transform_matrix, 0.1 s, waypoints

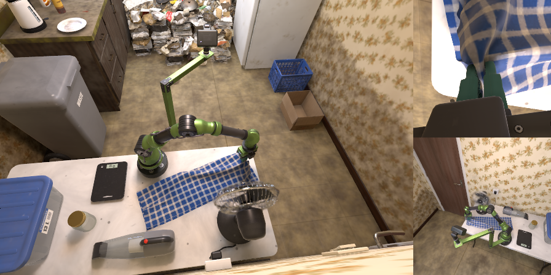R 403 317 841, 0 0 -100, -38 -93 0, 10. Camera 534 -223 1819, -32 44 -84, 78 62 3
matrix: 0.925 -0.379 -0.001 0.403 -0.379 -0.925 0.002 0.317 -0.002 -0.002 -1.000 0.841; gripper: 0.010

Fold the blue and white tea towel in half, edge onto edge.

matrix: 0.782 -0.624 -0.001 0.407 -0.624 -0.782 0.002 0.327 -0.002 -0.001 -1.000 0.848; gripper: 0.006
